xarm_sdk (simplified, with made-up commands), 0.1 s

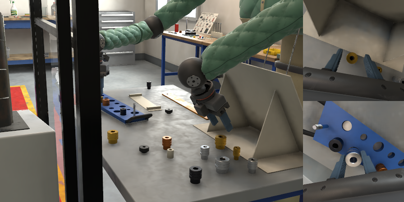R 814 -221 57, 0 0 -100, -80 61 0, 37. L 597 399 79, -56 -8 -82, -14 99 0, 55. Base. Camera 1263 1331 462, -40 -88 -27, -91 41 1
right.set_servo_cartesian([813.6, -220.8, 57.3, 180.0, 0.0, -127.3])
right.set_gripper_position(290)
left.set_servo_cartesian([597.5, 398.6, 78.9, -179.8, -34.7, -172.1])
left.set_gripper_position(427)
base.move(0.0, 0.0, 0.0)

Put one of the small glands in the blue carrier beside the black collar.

right.set_servo_cartesian([813.3, -220.4, 54.9, 179.9, 0.1, -127.3])
right.set_gripper_position(196)
left.set_servo_cartesian([597.5, 398.5, 79.0, -179.9, -34.7, -172.1])
